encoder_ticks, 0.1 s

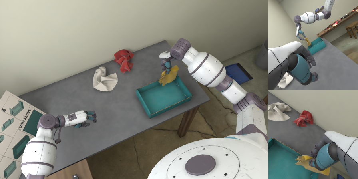R joints 53 49 -22 101 46 -89 27, 716 -403 913, -23 2 -97, 97 -9 -23, 0, tips 21 46 154, 30 65 155, 6 64 155. L joints 65 44 -53 83 119 -66 -81, 690 144 833, -2 -42 -91, 5 91 -42, 25, tips 21 -36 153, 30 -80 155, 6 -80 155. Torso joints 482. Base. Camera 112 144 2007, 46 -24 -85, -51 -86 -4
2656,2601,1803,3195,2569,1038,2358,0,21,46,154,30,65,155,6,64,155,2792,2549,1448,2988,3399,1297,1127,25,21,-36,153,30,-80,155,6,-80,155,482,0,0,2048

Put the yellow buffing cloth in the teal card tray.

2637,2601,1804,3201,2544,1074,2361,0,22,58,150,29,55,152,6,60,153,2792,2549,1448,2987,3399,1296,1126,24,21,-35,153,30,-80,155,6,-80,155,482,0,0,2048
